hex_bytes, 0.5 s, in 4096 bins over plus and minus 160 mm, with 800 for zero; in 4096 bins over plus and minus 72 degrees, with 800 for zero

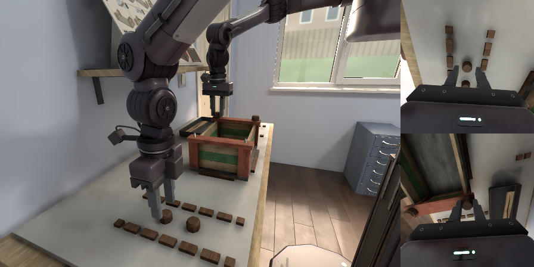R 65 182 735, 0 100 0, -88 0 48, 26. L -84 271 316, 0 100 -1, 37 1 93, 40. Camera 323, -1 34 94, 100 3 0

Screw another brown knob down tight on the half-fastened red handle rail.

8007FF800803800A60FFF7FF800800800800800A38
